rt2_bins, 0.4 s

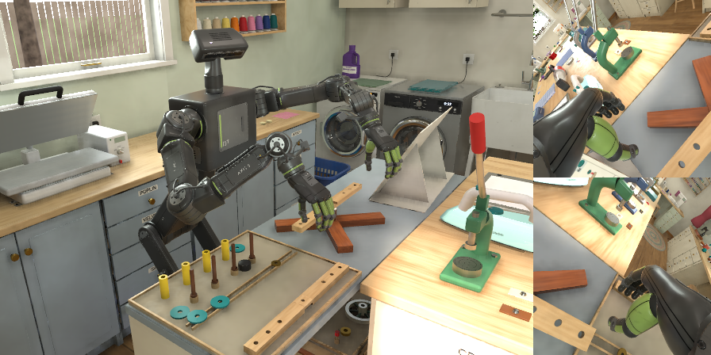R 567 -251 115, 0 -1 -100, 100 -1 0, 46, tips 15 16 124, 21 77 125, 4 78 125, -12 78 122, -27 80 110. L 601 92 154, 0 0 -100, -94 35 0, 65, tips 15 -7 125, 21 -86 125, 4 -86 126, -12 -87 122, -27 -89 109. Base. Camera 1088 -1209 663, -54 76 -36, 82 57 -2

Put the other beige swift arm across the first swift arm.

0 147 73 126 129 129 127 131 128 128 128 128 128 128 128 128 128 128 128 128 128 128 128 128 128 128 128 128 128 82 128 128 128 128 128 128 128 128 128 128 128 128 128 128 128 128 128 128
